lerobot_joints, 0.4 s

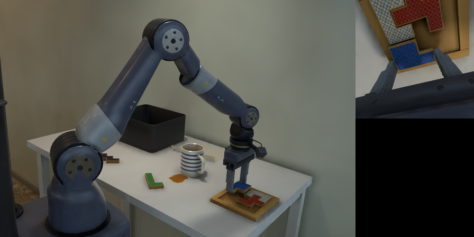R joints 25 43 82 0 55 65, 499 -207 36, 0 0 -100, -100 0 0, 70. Torso joints 531. Base. Camera -377 -680 534, 74 61 -29, 65 -76 5
{"j1.pos": 25.2, "j2.pos": 42.6, "j3.pos": 81.9, "j4.pos": -0.2, "j5.pos": 55.5, "j6.pos": 64.8, "grip.pos": 64, "t1.pos": 530.8, "forward.pos": 0.0, "left.pos": 0.0, "turn_left.pos": 0.0}

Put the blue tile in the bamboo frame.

{"j1.pos": 25.1, "j2.pos": 42.8, "j3.pos": 81.8, "j4.pos": -0.2, "j5.pos": 55.3, "j6.pos": 64.9, "grip.pos": 61, "t1.pos": 530.8, "forward.pos": 0.0, "left.pos": 0.1, "turn_left.pos": 0.0}
